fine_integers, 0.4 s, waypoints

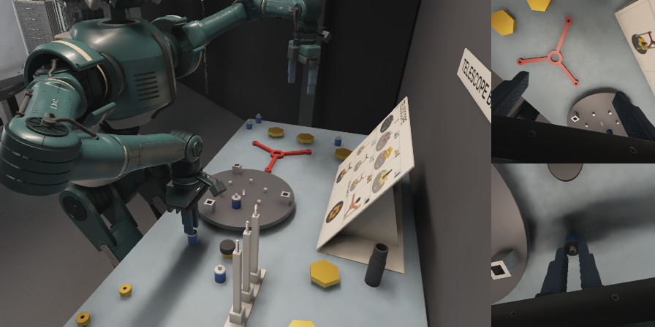R 297 -198 850, 1 -1 -100, 1 -100 1, 15. L 439 280 1069, 0 0 -100, 65 -76 0, 110. Base. Camera 622 -753 1382, -28 82 -50, 94 33 1
29726,-19809,85043,31301,114,178,1539,43947,28048,106867,29465,10794,-48,11000,0,0,0

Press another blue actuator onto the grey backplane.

29723,-19858,84154,31295,91,194,1539,43954,28041,106884,29465,10794,-52,11000,-2,12,0
